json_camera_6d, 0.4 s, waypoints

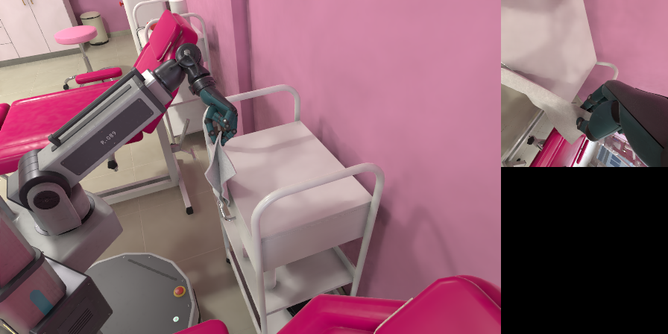R -86 -72 897, -15 98 -13, 98 17 12, 4, tips 15 40 121, 23 59 122, 7 59 123, -8 28 64, -17 31 56. Camera 1453, -7 -77 -63
{"arm": {"position": [-0.086, -0.072, 0.897], "rotation": [-0.139, 0.107, 0.984, 0.978, 0.168, 0.120], "gripper": 0.004, "thumb": [0.015, 0.040, 0.121], "index": [0.023, 0.059, 0.122], "middle": [0.007, 0.059, 0.123], "ring": [-0.008, 0.028, 0.064], "little": [-0.017, 0.031, 0.056]}}

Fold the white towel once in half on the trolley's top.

{"arm": {"position": [-0.012, -0.067, 0.902], "rotation": [-0.049, 0.092, 0.995, 0.995, 0.096, 0.040], "gripper": 0.000, "thumb": [0.017, 0.054, 0.114], "index": [0.022, 0.052, 0.120], "middle": [0.006, 0.049, 0.119], "ring": [-0.008, 0.028, 0.063], "little": [-0.017, 0.031, 0.057]}}
